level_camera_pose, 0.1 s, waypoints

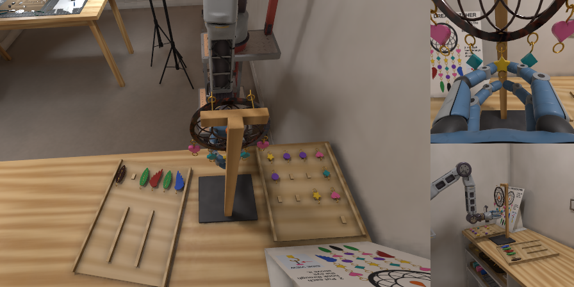R 23 506 281, 6 0 -100, -100 0 -6, 13, tips 18 -14 146, 18 15 146, -18 8 144, -18 -8 144. Base. Camera 1551, -2 83 56, 100 2 0
R506626320506500400400500494013t500500500i500500500m500500500r500500500 B500500500

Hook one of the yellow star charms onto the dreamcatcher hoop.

R506627321506500400400500494000t500503498i502495498m500499500 B501500500
